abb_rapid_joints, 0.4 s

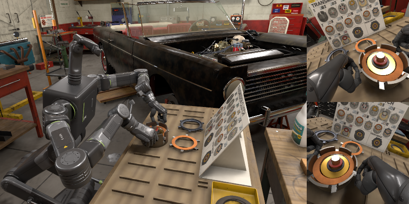R joints 92 56 -74 137 -127 81 -83, 457 -133 48, 6 34 -94, 98 -18 -1, 0, tips 17 42 106, 19 52 107, 7 44 68, -10 41 61, -21 40 55. L joints 100 40 -84 123 58 -67 84, 485 27 48, -6 -33 -94, -98 18 0, 0, tips 17 -42 106, 19 -50 107, 7 -43 69, -10 -41 61, -21 -41 55. Torso joints 148. Base. Camera 589 -1014 642, -11 91 -40, 99 11 -3
T_ROB_R: MoveAbsJ [91.5,56.2,-74.4,137.1,-126.9,81.3,-82.7], vmax, fine, tool0;
T_ROB_R: g_MoveTo 0.0;
T_ROB_R: Set_thumb [16.7,41.7,105.9];
T_ROB_R: Set_index [19.1,52.1,107.1];
T_ROB_R: Set_middle [6.5,43.6,68.1];
T_ROB_R: Set_ring [-9.7,41.1,60.6];
T_ROB_R: Set_little [-21.3,40.3,55.4];
T_ROB_L: MoveAbsJ [100.0,40.4,-84.4,122.8,58.3,-67.4,83.9], vmax, fine, tool0;
T_ROB_L: g_MoveTo 0.0;
T_ROB_L: Set_thumb [16.9,-42.0,106.1];
T_ROB_L: Set_index [19.4,-50.2,107.1];
T_ROB_L: Set_middle [6.6,-43.4,68.5];
T_ROB_L: Set_ring [-9.8,-40.9,60.6];
T_ROB_L: Set_little [-21.0,-40.6,54.7];
Set_torso [148.1];
Set_base [0.0,0.0,0.0];

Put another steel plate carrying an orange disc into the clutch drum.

T_ROB_R: MoveAbsJ [92.3,55.5,-74.9,137.0,-126.7,83.2,-83.4], vmax, fine, tool0;
T_ROB_R: Set_thumb [17.5,42.2,105.4];
T_ROB_R: Set_index [18.8,51.9,107.1];
T_ROB_R: Set_middle [6.4,43.6,68.7];
T_ROB_R: Set_ring [-9.8,40.4,61.3];
T_ROB_R: Set_little [-21.4,40.2,56.0];
T_ROB_L: MoveAbsJ [100.5,40.1,-84.8,123.0,57.9,-68.6,83.6], vmax, fine, tool0;
T_ROB_L: Set_thumb [17.4,-43.3,105.4];
T_ROB_L: Set_index [19.7,-48.8,106.5];
T_ROB_L: Set_middle [6.6,-43.4,68.4];
T_ROB_L: Set_ring [-9.8,-40.9,60.5];
T_ROB_L: Set_little [-20.9,-40.7,54.6];
Set_base [0.0,-0.1,0.0];
